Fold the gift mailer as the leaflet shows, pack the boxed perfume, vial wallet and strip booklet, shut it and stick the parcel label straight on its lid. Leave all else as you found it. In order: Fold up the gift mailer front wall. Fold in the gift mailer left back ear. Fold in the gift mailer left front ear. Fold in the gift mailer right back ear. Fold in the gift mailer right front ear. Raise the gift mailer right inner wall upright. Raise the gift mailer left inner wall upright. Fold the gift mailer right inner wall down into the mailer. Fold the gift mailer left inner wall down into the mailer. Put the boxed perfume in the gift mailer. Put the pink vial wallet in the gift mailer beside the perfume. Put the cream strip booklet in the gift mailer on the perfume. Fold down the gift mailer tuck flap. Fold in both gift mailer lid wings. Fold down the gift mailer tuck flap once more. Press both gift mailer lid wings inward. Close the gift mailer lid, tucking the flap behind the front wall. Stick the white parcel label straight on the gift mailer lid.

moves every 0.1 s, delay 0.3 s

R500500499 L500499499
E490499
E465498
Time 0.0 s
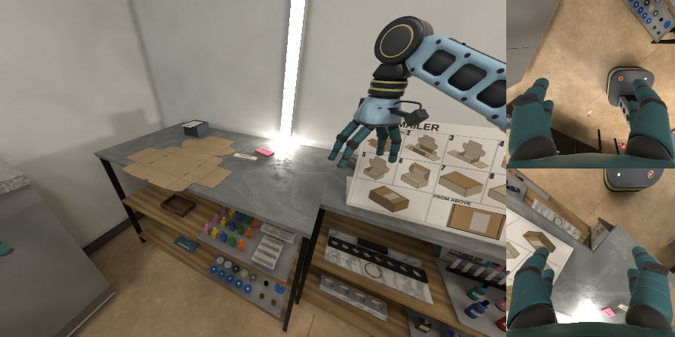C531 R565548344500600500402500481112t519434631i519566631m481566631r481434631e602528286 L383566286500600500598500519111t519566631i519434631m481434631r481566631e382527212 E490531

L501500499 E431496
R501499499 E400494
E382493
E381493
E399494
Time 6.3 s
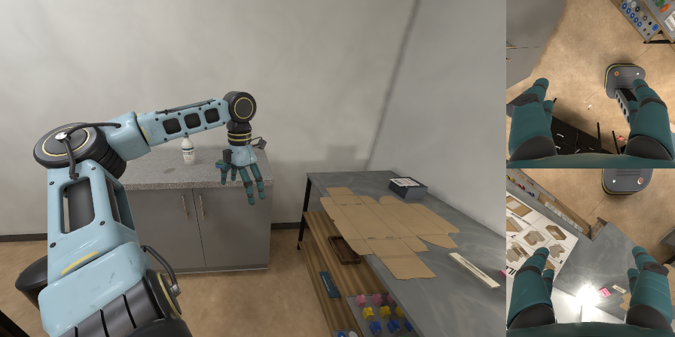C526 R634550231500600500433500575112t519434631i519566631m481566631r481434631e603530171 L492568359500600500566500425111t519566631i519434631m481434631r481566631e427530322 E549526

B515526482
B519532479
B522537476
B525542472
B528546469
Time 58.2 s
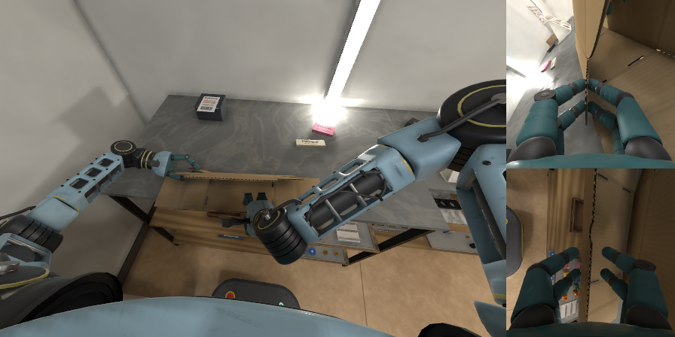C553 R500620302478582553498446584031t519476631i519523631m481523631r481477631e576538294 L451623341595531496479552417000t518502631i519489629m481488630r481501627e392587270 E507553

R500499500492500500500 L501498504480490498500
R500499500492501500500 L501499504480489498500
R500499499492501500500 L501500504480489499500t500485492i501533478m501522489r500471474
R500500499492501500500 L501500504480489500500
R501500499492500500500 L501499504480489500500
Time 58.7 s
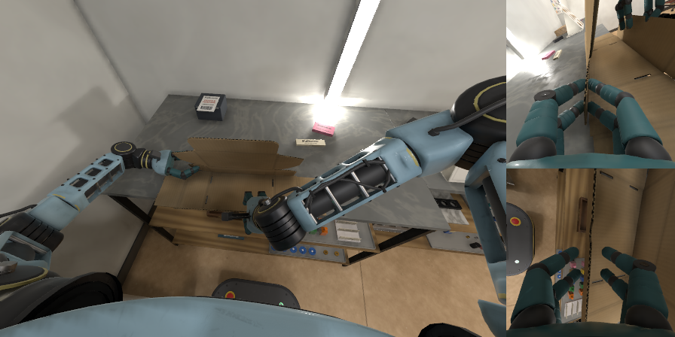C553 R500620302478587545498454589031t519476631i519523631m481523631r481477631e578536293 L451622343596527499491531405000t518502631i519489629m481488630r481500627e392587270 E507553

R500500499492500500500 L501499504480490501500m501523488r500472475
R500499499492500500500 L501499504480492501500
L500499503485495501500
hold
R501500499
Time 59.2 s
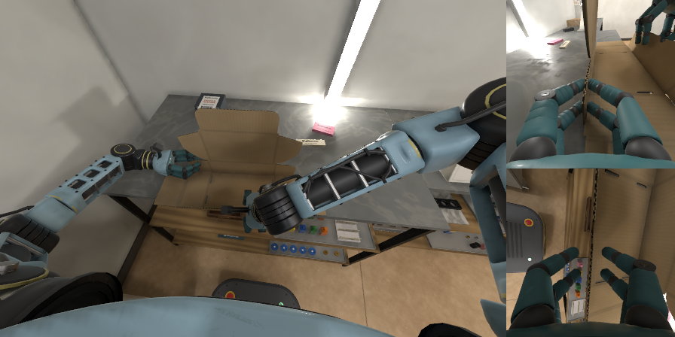C553 R500620302479592534498464593031t519476631i519523631m481523631r481477631e579536293 L451622345596527506506501400000t518502631i519489630m481487631r481500627e391586269 E507553

hold
L501500499
hold
Rt500505500i500495500m500496500r500504500 Lt500488494i500526485m500518491r500478483
Lt500496498i500509496m500506498r500492495
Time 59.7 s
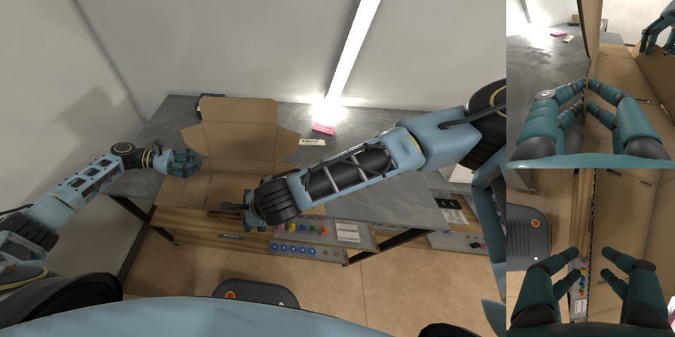C553 R500620302479592532498467594031t519476631i519523631m481523631r481477631e580536293 L451622346596527506508493401000t518502631i519489630m481487631r481500627e391585270 E507553

Rm500496500 Lt500501500i500499500m500499500r500501500
Rt500505500i500495500m500496500r500504500 Lt500503500i500497500m500497500r500503500
Rt500505500i500495500m500496500r500504500 Lt500506500i500496500m500495500r500505500
Rm500496500 Lt500519500i500483500m500483500r500521503
Rt500505500i500495500m500496500r500504500 Lt500528500i500470500m500473500r500533503
Rt500505500i500495500m500496500r500504500 Lt500523500i500476500m500481500r500528503
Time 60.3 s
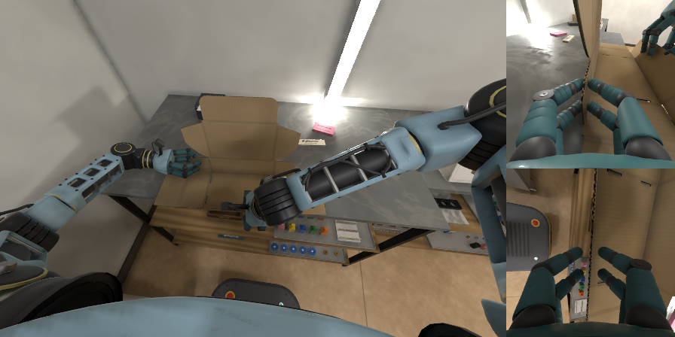C553 R500620302479592532498467594017t519484631i519516631m481517631r481483631e580536293 L451622346596528506508493401003t518505631i519485630m481484631r481503627e391585269 E507553

Rt500505500i500495500m500496500 Lt500516500i500488500m500492500
Rt500505500i500495500m500496500r500504500 Li500501500m500501500r500508501
Rt500505500i500495500m500496500r500504500 Lm500502500
Rt500505500i500495500m500496500
Rt500499500i500500499m500501500r500504500
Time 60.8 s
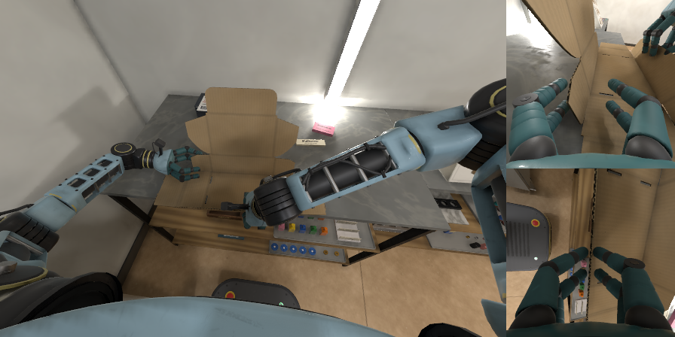C553 R500620302479592532498467594003t519491631i519510631m481512631r481487631e580536293 L451622346596528506508493401057t518534631i519461631m481463631r481533631e391585269 E507553

Ri500500499r500504500
Rt500505498i500493497m500495498r500504498
Rt500515493i500479490m500481491r500517491
Rt500521489i500469481m500471483r500527483
Rt500522487i500466477m500471481r500530480
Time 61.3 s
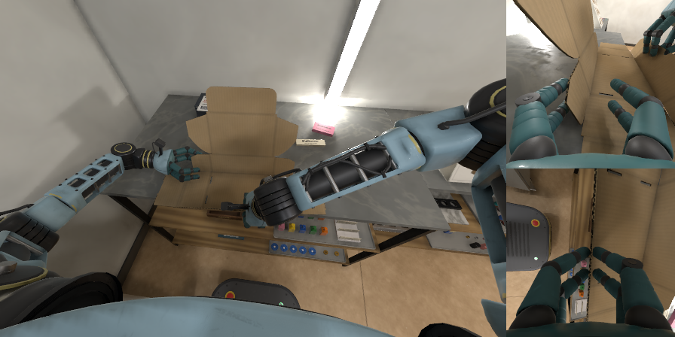C553 R500620302479592532498467594001t519492631i519510631m481510631r481491631e580536293 L451622346596528506508493401055t518535631i519464631m481464631r481535631e391585269 E507553

hold
L500499498499500500500
R501500497499501500500 L499498495493503499500
R501500496499502500500m500473482 L497497492487506499500
R500499495 L496496489481508498500e508497515
R500499494500503500500 L496496488480509499500
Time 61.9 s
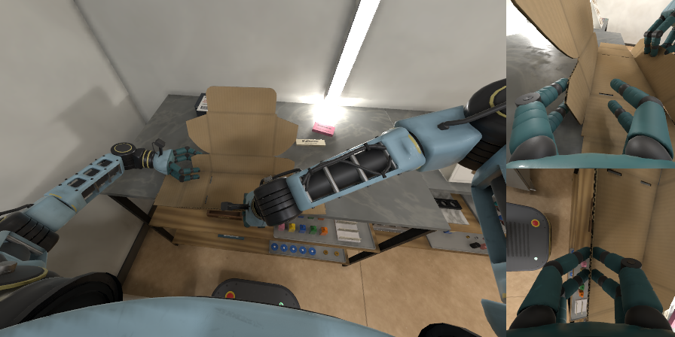C553 R500620302479592532499467594000t519495630i519507631m481506629r481493630e580536293 L451622345596528505507492401055t518535631i519464631m481464631r481535631e391585270 E507553

R500499493500503500500 L498495486482508499500
R500500492500504500500 L500495485487507499500i500501500
R500500492500504500500 L503494483493505500500
R500499492500504500500 L506494482498502501500
R500499494 L508494481501500501500
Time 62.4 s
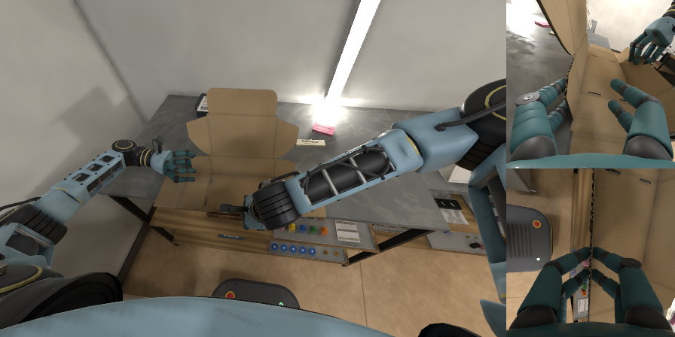C553 R500620300480593532502468595000t519495630i519507631m481506629r481493630e579536293 L450621341596525489497469405055t518535631i519463631m481464631r481535631e393585274 E507553

L509494480503498501500i500502500m500501500
L511494481501497501500
L512493483499496501500m500502500
L514493484498496501500
L516493485497496502500m500502500
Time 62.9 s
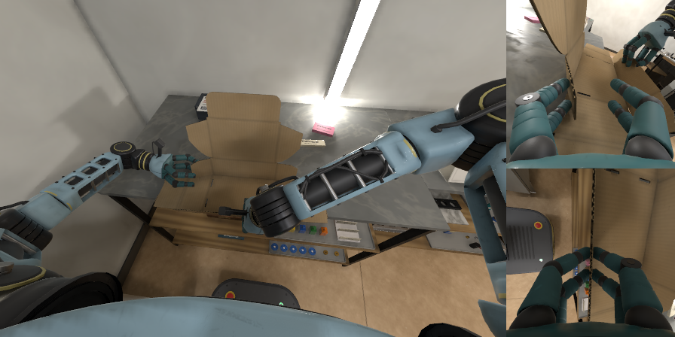C553 R499620298481593532505468595000t519495630i519507631m481506629r481493630e578537293 L452619334596526489497468405055t518535631i519464631m481463631r481535631e388582268 E507553

L518494487497496502500i500503500m500501500
L519494490496496502500
L520495493496496502500
L521495495496497502500
L521495497496497502500
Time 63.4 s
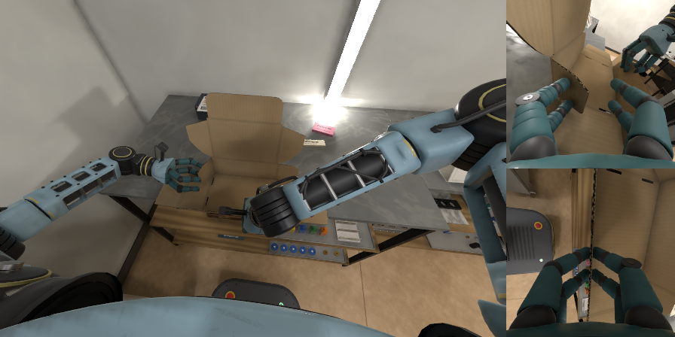C553 R499620298481593532505468595000t519495630i519507631m481506629r481493630e578537293 L458617330596528493504465406055t518535631i519464631m481465631r481535631e384578263 E507553

L521495499495496502500
L521495501495496502500i500503500
L520497502494496503500
L520498504494496503500
L518499506494496503500
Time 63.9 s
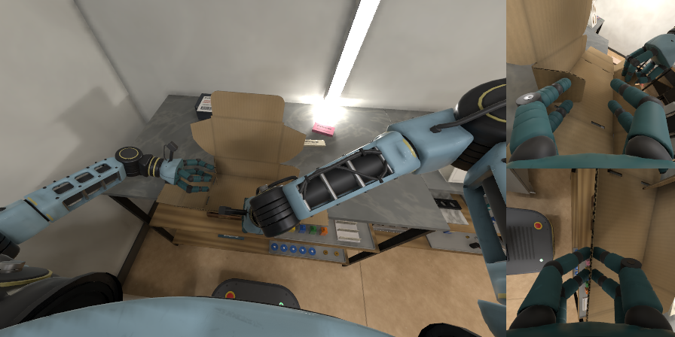C553 R499620298481593533506468595000t519495630i519508631m481505629r481493630e578537293 L466616329595530497510459409053t518535631i519466631m481465631r481535631e384578264 E507553

L514499505496497502500i500499500
hold
Li500498500
Li500498500
Li500498500
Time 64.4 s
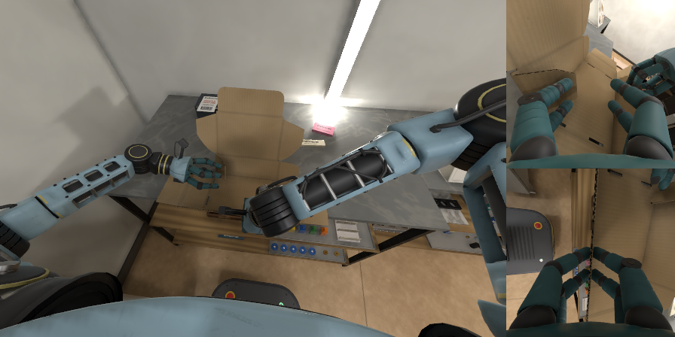C553 R499620298481593533506468595000t519495630i519508631m481505629r481493630e578537293 L472616331594533499515453413052t518535631i519467631m481465631r481535631e386579266 E507553

Li500498500
L499499499t500494500i500506500m500506500r500494500
Ri500466476r500528481 L489499498t500488500i500512500m500512500r500488500
L478498497t500488500m500512500r500488500e492487494
L468498496t500489500i500511500m500512500r500488500
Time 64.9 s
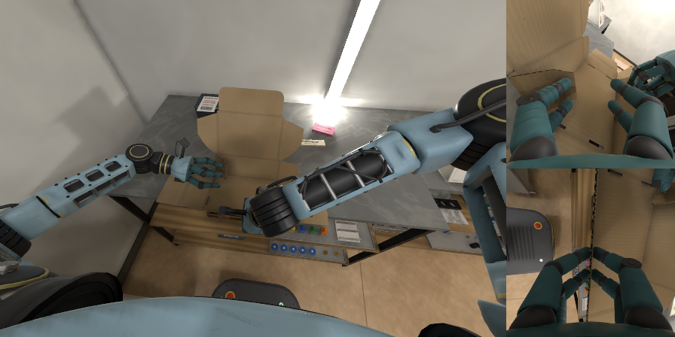C553 R499620298481593533506468595000t519495630i519508631m481505629r481493630e578537293 L472616331594533499515453413052t518534631i519466631m481465631r481534631e386579266 E507553

L464498495502501501500t500494499i500509498m500510498r500490498
L462498496504501502500t500486495i500521493m500522492r500478492
L462498496507503502500t500480492i500529487m500529486r500471486
L462498496509504503500t500486494i500520491m500520491r500480491
L462498496512505503500t500509504i500488505m500488505r500513505
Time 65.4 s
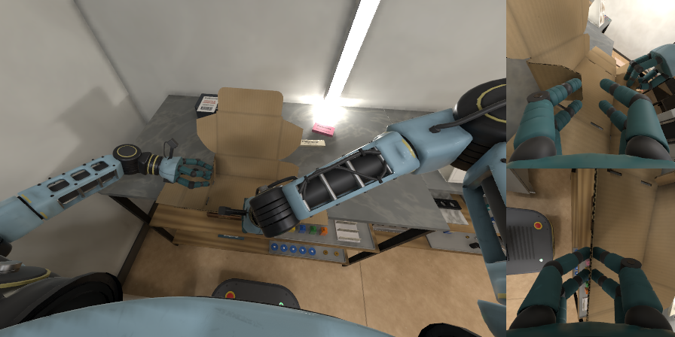C553 R499620298481593533505468595000t519495630i519507631m481505629r481493630e578537293 L461615330594534499516455412017t518518630i519484629m481484630r481516630e382573263 E507553

L463499494514506505500
L464500491517507505500
L468501487519507506500
L472502482520508506500m500497501
L478503478521508507500
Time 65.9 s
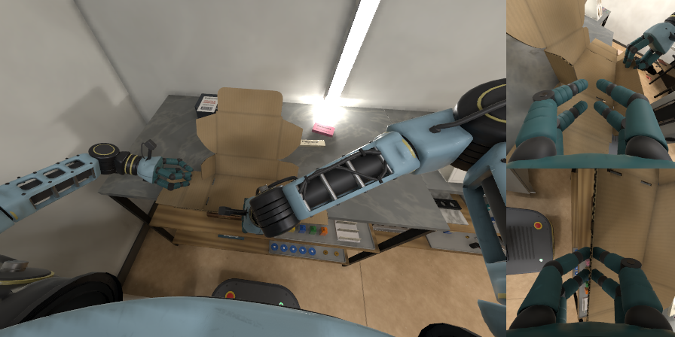C553 R499620298481593533505468595000t519495630i519507631m481505629r481493630e578537293 L446615329592539499512470405017t518518631i519484630m481484630r481517630e379566259 E507553

L483504475521508507500
L487504473521508507500
L490505471521509507500e498464490
L492505470521509507500e498472483
L495505468521508506500
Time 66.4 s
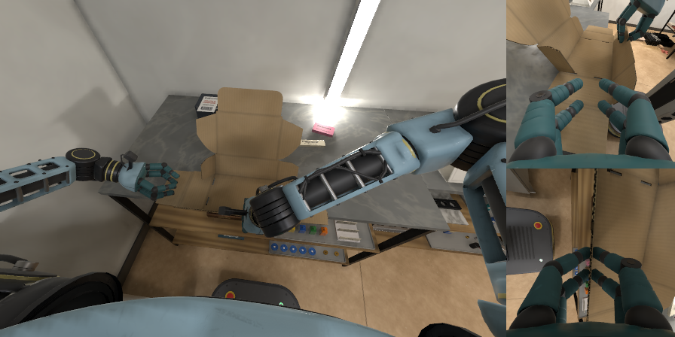C553 R499620298481593533505468595000t519495630i519507631m481505629r481493630e578537294 L437617321589546502504498400021t518519631i519482631m481481631r481519631e376551256 E507553

L500506467520508506500e499482478
L507507467518507505500
L517507474514506504500
L527508483510504503500
L534508492
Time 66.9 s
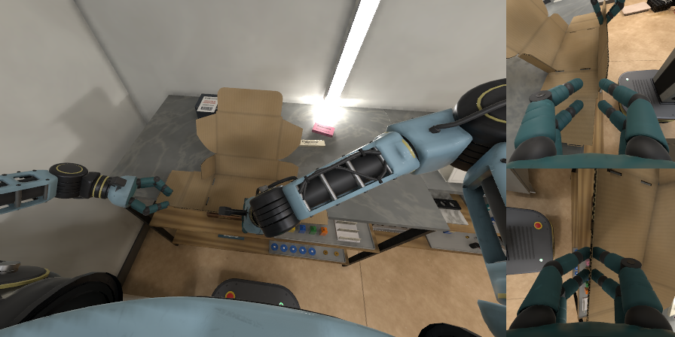C553 R499620299481593533505468595000t519495630i519507631m481505629r481493630e578537294 L436619309585553507492525403021t518519631i519482631m481481631r481519631e376541249 E507553

Ri500466475r500528482 L535506498
L527504500
hold
hold
L503499499
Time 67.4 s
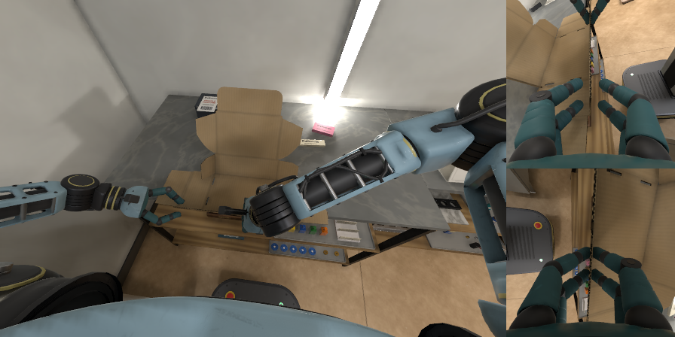C553 R499620299481593533505468595000t519495630i519507631m481505629r481493630e578537293 L446622306584554508488533406021t518519631i519482631m481481631r481519631e376542249 E507553

hold
hold
L500499505
L500498510500501500500
L500496515500502501500
L501495517500502501500
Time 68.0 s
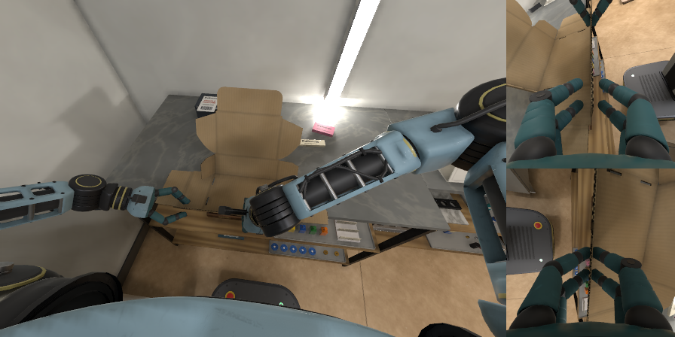C553 R499620299481593533505468595000t519495630i519507631m481505629r481493630e578537294 L448622306584554508488533406021t518519631i519482631m481481631r481519631e376543250 E507553

L503494518500502501500
L505493517500502501500
R501500498 L507493516501502501500
L510493515501502501500t500498499
L512494514501502501500t500497499
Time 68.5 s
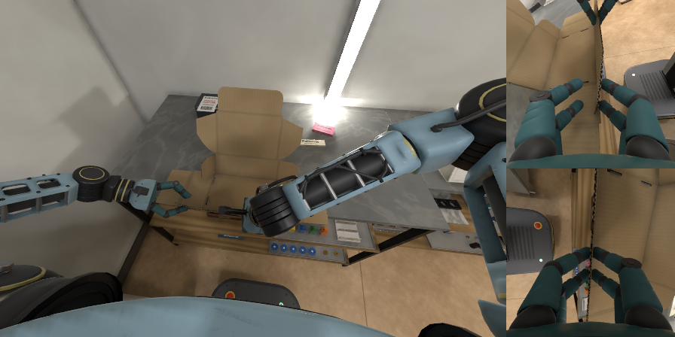C553 R499620299481593533505468595000t519495630i519508631m481505629r481493630e578537294 L448621312583555506486532406022t518521631i519482631m481481631r481519631e376547252 E507553

L515494513500502501500
L516495511500502501500
L518496509500502501500t501496499
L519496507500502501500t501497499i500501500m500503499r500499500
Ri500465474m500475483r500528482 L520497504t500495499i500506499m500507498r500494499
